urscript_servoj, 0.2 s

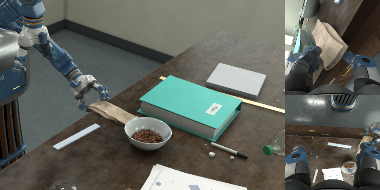R joints -13 26 -8 95 -19 62 -75, 486 -174 1169, 0 0 -100, 0 100 0, 115, tips 0 -72 116, 15 70 117, -15 70 117. L joints -49 96 -53 121 5 -64 82, 532 108 907, 86 -8 -50, -46 -51 -72, 45, tips 0 34 117, 16 -33 118, -15 -35 118. Torso joints 290. Camera 1430 -1161 1833, -42 76 -49, 84 53 10
servoj([-0.2269, 0.4576, -0.1363, 1.6649, -0.3272, 1.0831, -1.3045]) # right
rq_move(0) # right
set_thumb([0.000, -0.072, 0.116]) # right
set_index([0.015, 0.070, 0.117]) # right
set_middle([-0.015, 0.070, 0.117]) # right
servoj([-0.8559, 1.6689, -0.9210, 2.1070, 0.0885, -1.1122, 1.4286]) # left
rq_move(155) # left
set_thumb([0.000, 0.034, 0.117]) # left
set_index([0.016, -0.033, 0.118]) # left
set_middle([-0.015, -0.035, 0.118]) # left
set_torso([0.290])

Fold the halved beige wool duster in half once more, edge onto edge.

rq_move(173) # left
set_thumb([0.000, 0.027, 0.119]) # left
set_index([0.016, -0.027, 0.119]) # left
set_middle([-0.015, -0.036, 0.118]) # left
